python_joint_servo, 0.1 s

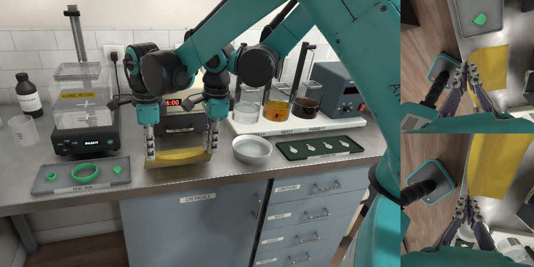R joints -4 31 146 0 90 -41, 497 -144 998, 0 0 -100, 71 -71 0, 1. L joints -19 48 129 0 90 64, 620 -21 998, 0 0 -100, 71 -70 0, 2. Torso joints 275. Camera 216 415 1427, 42 -74 -53, -85 -52 4
right.servo_j([-0.073, 0.539, 2.547, 0.001, 1.565, -0.715])
right.gripper.move(0.001)
left.servo_j([-0.328, 0.837, 2.244, -0.004, 1.565, 1.121])
left.gripper.move(0.002)
torso.move(0.275)

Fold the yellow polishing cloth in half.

right.servo_j([-0.062, 0.497, 2.485, 0.002, 1.563, -0.727])
right.gripper.move(0.000)
left.servo_j([-0.333, 0.816, 2.190, -0.004, 1.564, 1.126])
left.gripper.move(0.000)
